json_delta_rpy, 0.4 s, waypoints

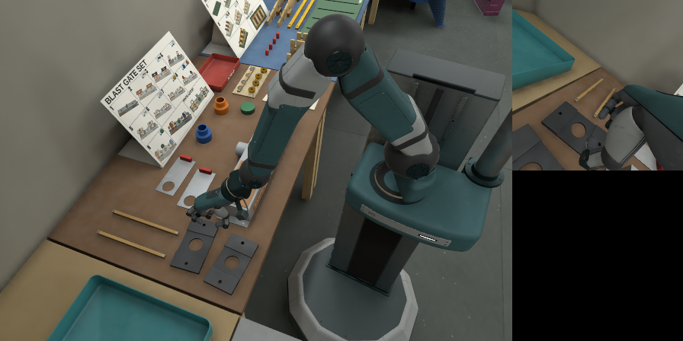R 330 -402 937, 21 1 -98, 30 -95 6, 21, tips 17 22 107, 17 72 108, 6 44 74. Base. Camera 689 -1 1801, -53 -35 -78, -50 86 -4

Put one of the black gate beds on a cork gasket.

{"arm": {"position": {"x": 27.5, "y": 42.1, "z": -90.6}, "rotation": {"roll": 6.7, "pitch": -16.8, "yaw": -14.0}, "thumb": {"thumb_x": 0.0, "thumb_y": -0.1, "thumb_z": 0.0}, "index": {"index_x": 0.0, "index_y": 0.5, "index_z": -0.1}, "middle": {"middle_x": 0.0, "middle_y": 0.1, "middle_z": -0.3}}}
